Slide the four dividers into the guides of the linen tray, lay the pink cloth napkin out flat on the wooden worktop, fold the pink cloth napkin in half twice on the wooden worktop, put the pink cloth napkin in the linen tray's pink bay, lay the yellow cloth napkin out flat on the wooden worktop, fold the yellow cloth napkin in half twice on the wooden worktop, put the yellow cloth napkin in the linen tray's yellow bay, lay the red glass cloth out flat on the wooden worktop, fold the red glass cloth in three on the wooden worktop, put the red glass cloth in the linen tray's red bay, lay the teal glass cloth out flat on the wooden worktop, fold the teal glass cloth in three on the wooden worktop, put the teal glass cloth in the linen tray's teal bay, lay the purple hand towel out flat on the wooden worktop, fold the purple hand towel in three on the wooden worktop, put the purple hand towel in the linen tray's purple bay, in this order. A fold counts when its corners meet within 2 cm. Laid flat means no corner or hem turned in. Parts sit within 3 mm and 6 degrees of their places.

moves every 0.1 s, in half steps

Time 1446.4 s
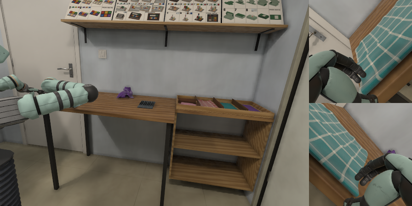C515 R351574504504597525514475596034t512516605i518562605m504562605e415539442 L293574513503596526486527405033t513484605i518438605m503438606e216560474

hold
hold
hold
R502500498506500499500t500499500i500502500m500502500 L498500498506500499500t500501500i500498500m500498500
R502506498514500498500t500498500i500503500m500503500 L496504498514500498500t500502500i500497500m500497500
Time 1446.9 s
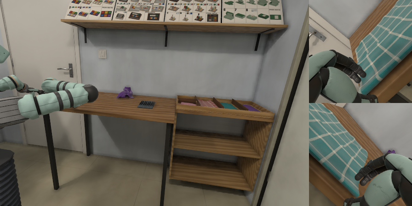C515 R351574505504596526514473595034t512516605i518562605m504563605e415540442 L293574514503596528486528405034t513484605i518438605m503438606e216560474

R504510500522500497500t500495500i500505500m500505500 L494508501522500497500t500505500i500495500m500495500
R506512499528500495500t500498500i500502500m500502500 L490510501528500495500t500502500i500498500m500498500
R504512500530500494500t501493500i500506500m500506500 L490512501530500494500t500507500i500494500m500494500
R504514500530500496500t501498500i500502500m500502500 L492512501530500496500t500502500i500498500m500498500
R504516500530500496500t500493500i500507500m500507500 L494514501528500497500t500507500i500494500m500493500
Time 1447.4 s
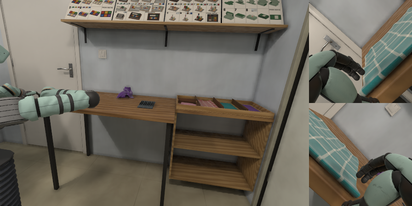C515 R352578506508587549512450586047t513510605i518569605m504569605e417548440 L291578515507586550488551415046t513490605i518431605m503431606e211568470

R504516500528500497500t500498500i500502500m500502500 L496516500526500497500t500502500i500498500m500498500
R502520500522500497500t500494500i500505500m500505500 L496520500522500497500t500506500i500494500m500495500
R500522500518500498500t500497500i500502500m500502500 L496520500518500496500t500502500i500498500m501498500
R500522498518500498500t500496500i500504500m500504500e496526502 L498520498516500496500t500504500i500496500m501496500
R500520498516500496500e494522503 L500520498516500498500t500503500
